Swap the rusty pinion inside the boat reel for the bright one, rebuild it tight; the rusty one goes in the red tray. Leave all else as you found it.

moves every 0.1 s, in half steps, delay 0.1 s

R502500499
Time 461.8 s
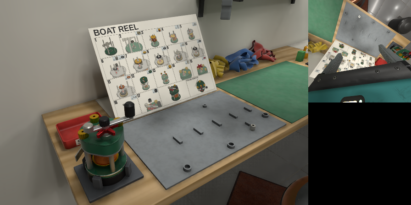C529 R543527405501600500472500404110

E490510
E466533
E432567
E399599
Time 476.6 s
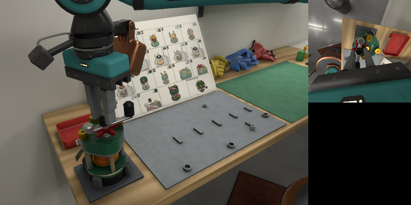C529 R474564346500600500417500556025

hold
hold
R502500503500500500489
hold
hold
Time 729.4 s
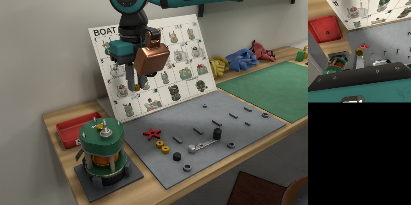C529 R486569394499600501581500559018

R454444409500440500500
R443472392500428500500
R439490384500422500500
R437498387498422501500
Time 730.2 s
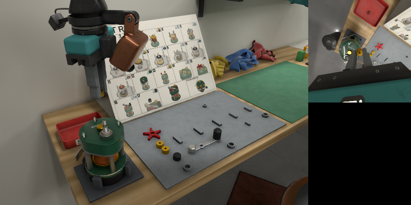C529 R468560363499600500522500597018

R490542484
R495544495500496500500
R498540498
R500526500
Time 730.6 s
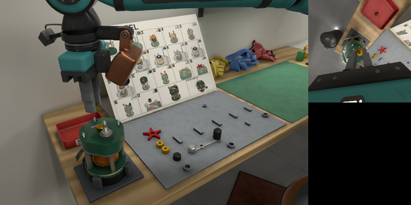C529 R466568360500600500515500599018

hold
hold
R502502502
hold
hold
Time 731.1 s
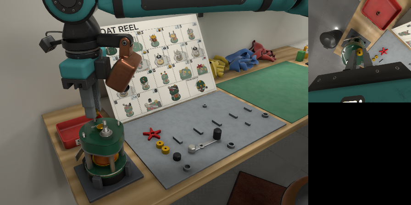C529 R465569360499600500515500599018

R502504502
R502508502
R502512502
R502514502
R502514500
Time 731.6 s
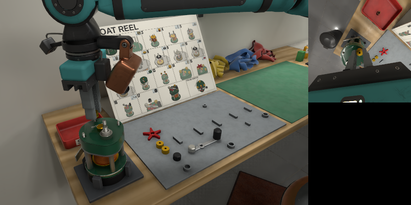C529 R465570360500600500515500599018

R502514500
hold
hold
hold
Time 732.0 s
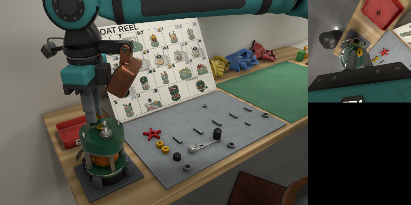C529 R465572360499600500515500599018

R502504500500544500500
R502504500498588500500
R502504500498622500500
R502504499498634501500
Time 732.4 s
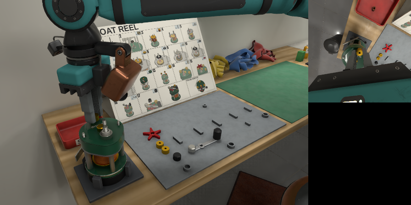C529 R465572360500600500550500587018

R502504499498638501500
R502504499498640501500
R501502498499640502500
R501502498499640502500
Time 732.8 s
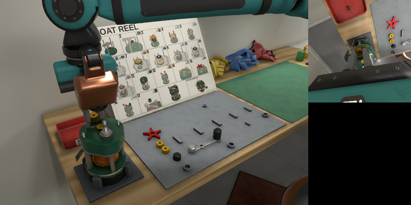C529 R466572360500600501596500526018

R500502500500640500500
R502502500500640500500
R502502500500640502500
R501502502501640502500
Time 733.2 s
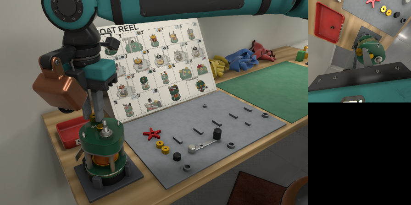C529 R466572360501600501587500450018

R503504501499640503500
R501504502498640501500
R502504501499640502500
R502504501500640500500
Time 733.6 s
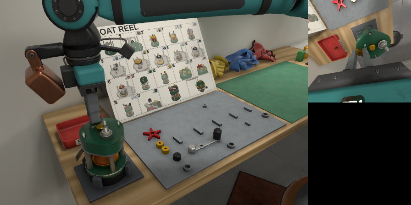C529 R466572360500600500535500406018

R502504501500640500500
R502504500500640500500
R502504502500640500500
R503504501500640500500
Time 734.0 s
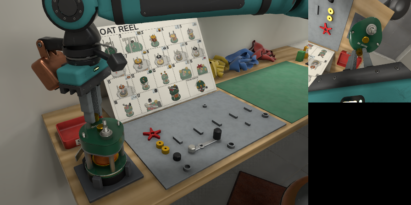C529 R466572359501600500459500409018

R503502501500640500500
R501502501500640500500
R502502501500640500500
R502502501500640500500
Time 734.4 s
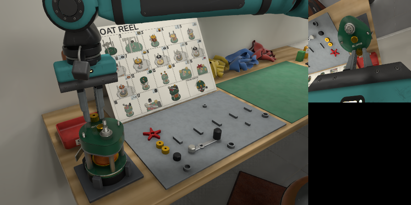C529 R466572359500600500406500465018

R502502501500640500500
R502502500500640500500
R502502500500640500500
R503502501500632500500
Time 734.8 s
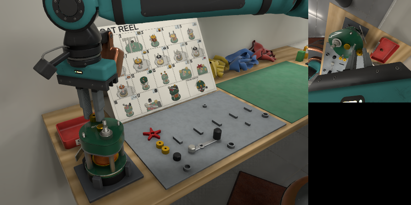C529 R465573359500600500409500542018

R503502501500596500500
R503502500498554501500
hold
hold
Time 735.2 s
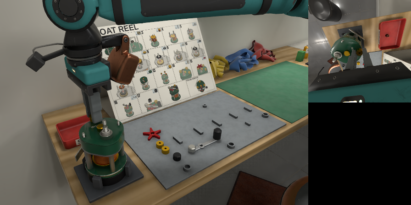C529 R465573359500600500441500581018

hold
hold
R502502501500500500514
R502502501500500500507
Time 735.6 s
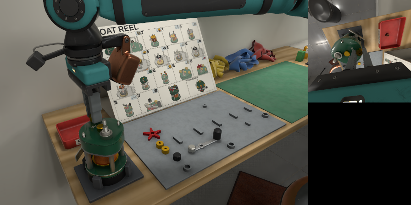C529 R465573359499600500442500581021

hold
hold
R504498501500478500500
R503500500500434500500
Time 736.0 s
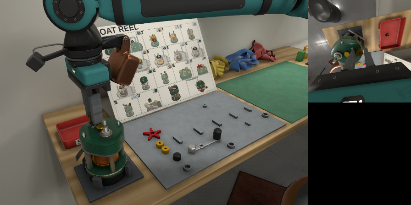C529 R465573359500600500442500581025

R503500500500394500500
R501500501500370500500
R501500502500362500500
R501500502500360500500
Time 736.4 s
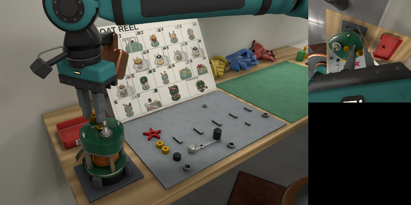C529 R465573359500600500407500537025

R502500501500360500500
R502500502500360500500
R502498502500360502500
R502500501499360502500
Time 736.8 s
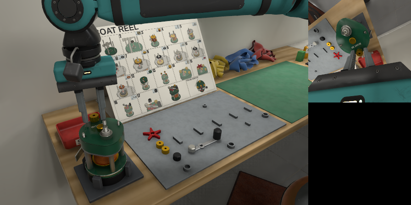C529 R466573359501600500413501451025

R502500501499360502500
R503500500500358500500
R503500500500358500500
R503500501500358500500
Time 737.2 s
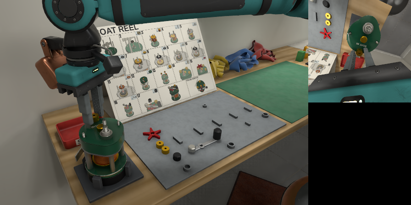C529 R466573359501600500465500406025

R502500501500360500500
R502500500500360500500
R504500501500360500500
R504500501500360500500
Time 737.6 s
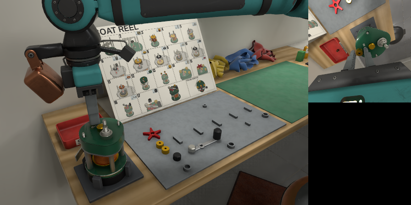C529 R466573359500600501552501415025

R503500502500360500500
R503500503499358499500
R501500502499358498500
R501500502500358500500
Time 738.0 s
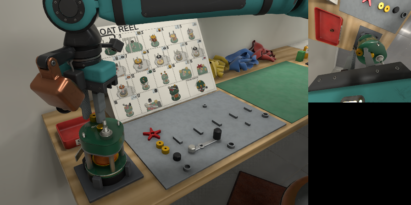C529 R466573360500600501595500468025

R500500502500360500500
R502500502500360500500
R504500503500360500500
R504500501500360500500
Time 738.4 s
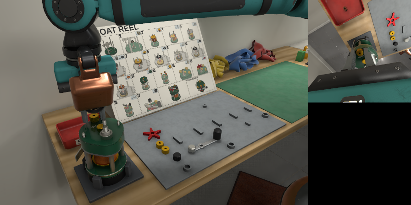C529 R465573360499600500584500555025

R503500502500384500500
R503500500500426500500
hold
R503500501500488500500
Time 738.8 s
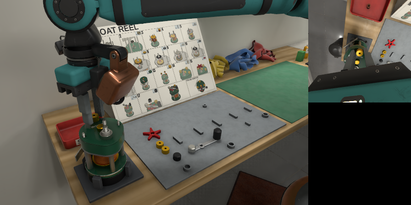C529 R465573360499600500547501588025

hold
hold
hold
R503500501500500500489
hold
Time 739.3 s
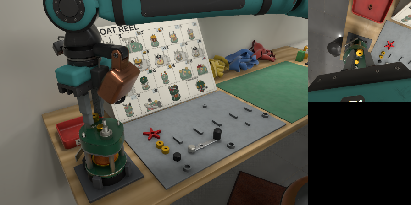C529 R465573360499600500545500589025

hold
hold
R501500502500508500500
R503500501500544500495
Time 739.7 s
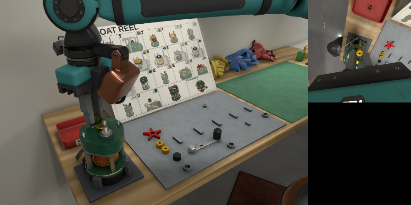C529 R465573360499600500545500589019

R503500501500588500500
R503500501500620500500
R501500502500634500500
R502500501500638500500
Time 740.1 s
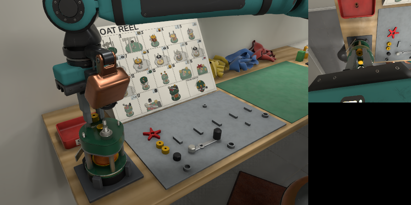C529 R466573360500600501586500551019

R502500501500640500500
R502500501499642502500
R502500500500642502500
R500500502500642502500
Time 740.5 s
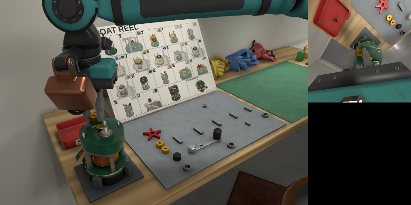C529 R466573360500600501596500473019

R501498502501640502500
R501498502501640502500
R501498502500640503500
R502498501499642502500
